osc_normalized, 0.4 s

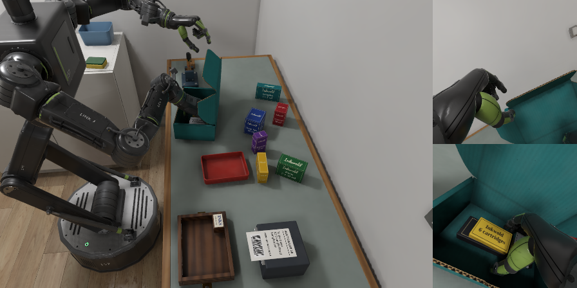R 504 -6 19, 6 17 -98, 98 -19 3, 80, tips 15 -1 125, 21 94 125, 4 95 126, -12 94 122, -28 95 107. L 533 92 280, 53 -41 -75, -76 17 -63, 24, tips 15 -20 124, 15 -75 125, 6 -43 74, -10 -41 66, -21 -39 60. Base. Camera 475 -893 789, 8 69 -72, 99 -11 1

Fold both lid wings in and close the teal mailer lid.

[0.000, 0.002, 0.000, 0.000, 0.000, 0.000, -0.64, 0.000, 0.000, 0.000, 0.000, 0.000, 0.000, 0.000, 0.000, 0.000, 0.000, 0.000, 0.000, 0.000, 0.000, 0.000, 0.012, 0.305, -0.020, -0.137, 0.308, -0.197, 0.43, 0.003, 0.010, 0.000, 0.000, -0.010, 0.000, 0.000, 0.000, 0.000, 0.000, 0.000, 0.000, 0.000, 0.000, 0.000, 0.000, 0.000, 0.000]
